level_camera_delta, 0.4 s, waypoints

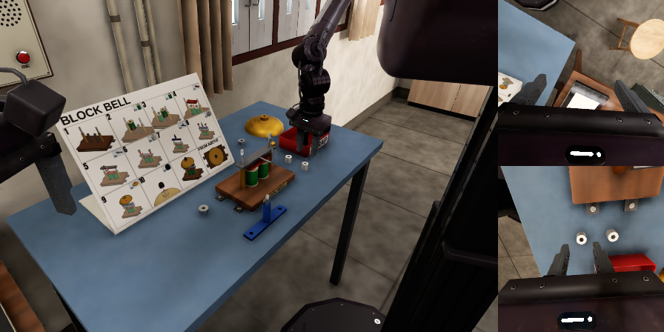R 174 491 824, 0 100 0, -76 0 65, 37. L -219 224 205, 0 100 0, -29 0 -96, 110. Base. Camera 1382, 0 56 83, 100 0 0

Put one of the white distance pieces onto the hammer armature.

R503528501500499500510 L499500500 B500500500
